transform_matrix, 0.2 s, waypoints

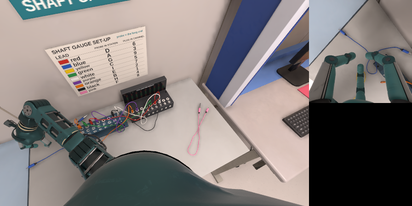R 426 460 1015, 2 22 -98, 51 -84 -18, 30, tips 0 -23 153, 20 12 153, -20 12 152. Base. Camera 100 -14 1675, 55 -11 -83, -20 -98 0
matrix: 0.861 0.508 0.019 0.426 0.492 -0.842 0.221 0.460 0.128 -0.181 -0.975 1.015; gripper: 0.030; thumb: 0.000 -0.023 0.153; index: 0.020 0.012 0.153; middle: -0.020 0.012 0.152
base: 0.000 0.000 0.000

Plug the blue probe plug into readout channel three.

matrix: 0.933 0.355 -0.061 0.408 0.342 -0.821 0.457 0.493 0.113 -0.447 -0.887 1.020; index: 0.021 0.012 0.153; middle: -0.020 0.011 0.152
base: 0.001 0.000 0.001
